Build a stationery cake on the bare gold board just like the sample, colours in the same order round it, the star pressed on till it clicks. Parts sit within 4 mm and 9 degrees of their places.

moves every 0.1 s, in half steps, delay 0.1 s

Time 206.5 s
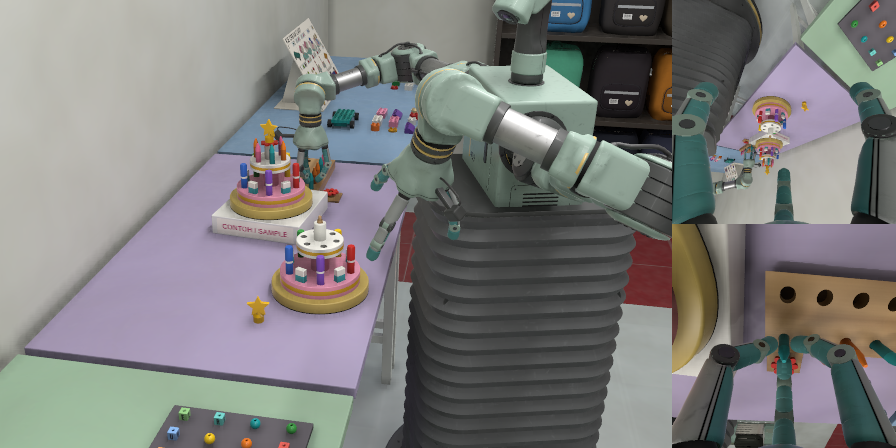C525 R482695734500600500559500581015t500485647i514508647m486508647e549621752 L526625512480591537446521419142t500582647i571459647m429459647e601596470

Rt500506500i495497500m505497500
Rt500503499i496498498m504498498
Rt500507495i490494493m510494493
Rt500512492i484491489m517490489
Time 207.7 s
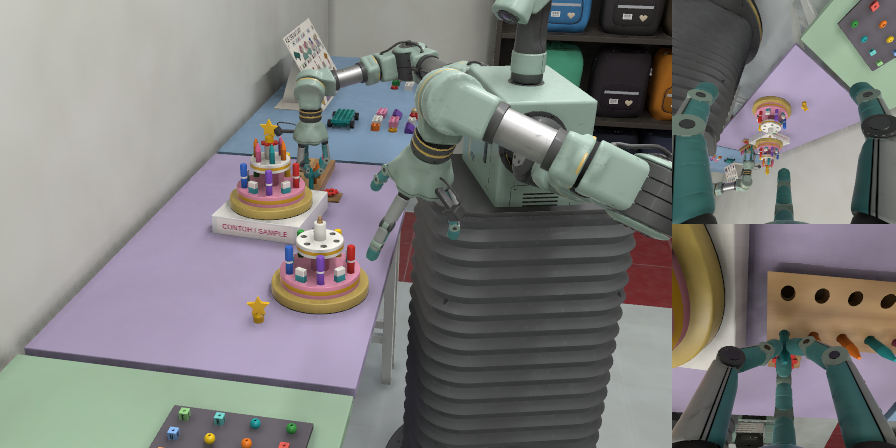C525 R482686733500600500559500581007t500490646i510506646m489506646e550619752 L526625512480591537446521419142t500582647i571459647m429459647e601596470

R507364420500502498500
R509378378500504498500
R510400348500506498500
R513436330500508498500e421470459
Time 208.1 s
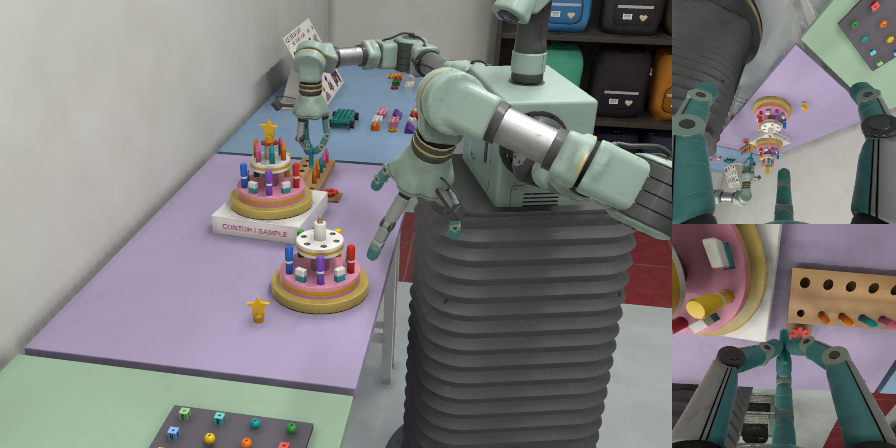C525 R483668720500600500560500580007t500490646i510506646m489506646e545613750 L526625512480591537446521419142t500582647i571459647m429459647e601596470

R514464326498508498500
R516486326498508498500
R516496326498508500500
R516500326
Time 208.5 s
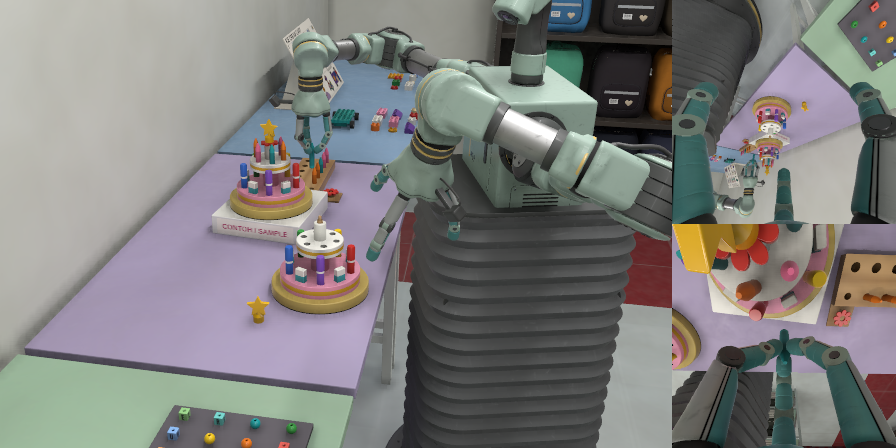C525 R485662687501600500564499577007t500490646i510506646m489506646e529610741 L526625512480591537446521419142t500582647i571459647m429459647e601596470

R514502326498508500500
R514502326498508500500
R514504326498508500500
R514504326498508500500
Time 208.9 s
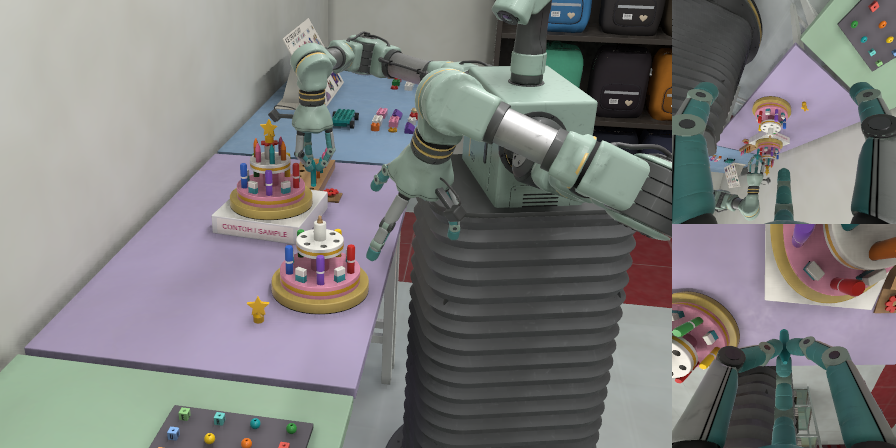C525 R487662657501600500567499574007t500490646i510506646m489506646e511611723 L526625512480591537446521419142t500582647i571459647m429459647e601596470

R515504328
R515504332498506500500
R514504346500506500500
R511502378
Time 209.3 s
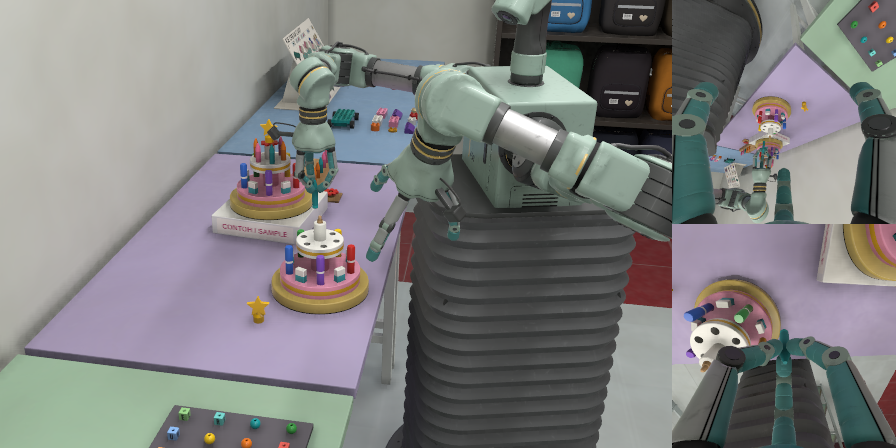C525 R489663632501600500569499572007t500490646i510506646m489506646e497613698 L526625512480591537446521419142t500582647i571459647m429459647e601596470

R507500416498504502500
R505498456498502502500
hold
R502498498
